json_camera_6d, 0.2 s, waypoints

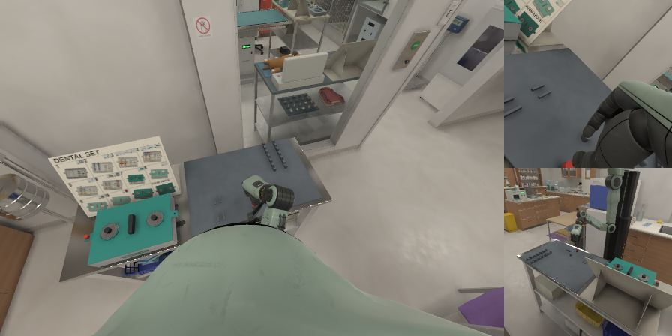R -4 131 806, -4 53 85, -53 -73 43, 12, tips 20 34 149, 21 79 150, 8 52 90, -13 48 79. Base. Camera 1699, 0 -57 -82
{"arm": {"position": [-0.004, 0.131, 0.806], "rotation": [-0.849, 0.432, -0.306, -0.528, -0.731, 0.433], "gripper": 0.012, "thumb": [0.020, 0.034, 0.149], "index": [0.021, 0.079, 0.150], "middle": [0.008, 0.052, 0.090], "ring": [-0.013, 0.048, 0.079]}, "base": [0.000, 0.000, 0.000]}

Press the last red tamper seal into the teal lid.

{"arm": {"position": [0.010, 0.149, 0.828], "rotation": [-0.848, 0.434, -0.303, -0.529, -0.723, 0.444], "gripper": 0.013, "thumb": [0.020, 0.034, 0.149], "index": [0.021, 0.078, 0.150], "middle": [0.008, 0.052, 0.090], "ring": [-0.013, 0.048, 0.080]}, "base": [0.000, 0.000, 0.000]}
